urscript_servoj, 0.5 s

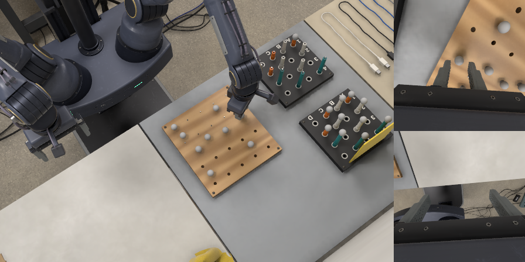R joints -11 4 4 94 -20 87 16, 385 -225 1060, 0 0 -100, 0 -100 0, 110. L joints 1 31 -2 93 -22 57 35, 495 257 859, 0 0 -100, 43 -90 0, 32. Torso joints 430. Base. Camera 939 -141 2063, -36 19 -92, 56 83 -5
servoj([-0.1847, 0.0717, 0.0670, 1.6430, -0.3433, 1.5211, 0.2854]) # right
rq_move(0) # right
servoj([0.0093, 0.5435, -0.0432, 1.6203, -0.3914, 0.9974, 0.6152]) # left
rq_move(181) # left
set_torso([0.430])
set_base([0.000, 0.000, 0.0000])

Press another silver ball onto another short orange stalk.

servoj([-0.1847, 0.0727, 0.0670, 1.6421, -0.3433, 1.5212, 0.2853]) # right
servoj([0.0163, 0.5573, -0.0470, 1.6266, -0.3942, 0.9749, 0.6136]) # left
set_base([0.000, 0.000, 0.0001])
